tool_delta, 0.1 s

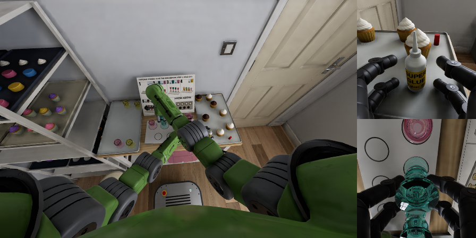R -110 688 458, 4 100 3, -9 -2 100, 27, tips 18 -22 146, 18 21 146, -18 21 146, -18 -20 146. L 219 779 375, 94 25 23, 23 5 -97, 53, tips 19 34 146, 18 -34 147, -18 -33 146, -18 34 146. Base. Camera 813, 0 84 55, 100 0 0

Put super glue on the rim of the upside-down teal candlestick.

R499500502500500500485t500513495i501484495m501481492r501514496 L500500500500500500499t500500500i500500499m500500500r500500500 B500500500
